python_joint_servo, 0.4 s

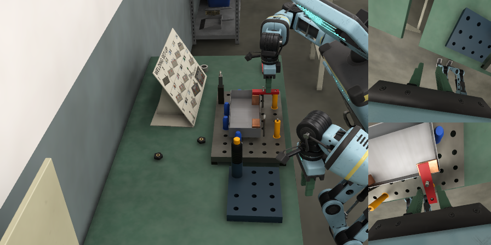R joints 131 70 -95 136 -80 93 -104, 353 -287 141, 0 0 -100, -17 -98 0, 33. L joints 132 77 -80 117 105 -110 42, 391 399 236, 1 0 -100, 0 -100 0, 31. Torso joints 405. Base. Camera 726 1316 1165, -1 -81 -59, -100 6 -7
right.servo_j([2.289, 1.224, -1.650, 2.376, -1.400, 1.619, -1.814])
right.gripper.move(0.033)
left.servo_j([2.306, 1.349, -1.394, 2.039, 1.827, -1.928, 0.738])
left.gripper.move(0.031)
torso.move(0.405)
base.move(0.000, 0.000, 0.000)

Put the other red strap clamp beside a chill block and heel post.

right.servo_j([2.334, 1.319, -1.586, 2.235, -1.345, 1.736, -1.837])
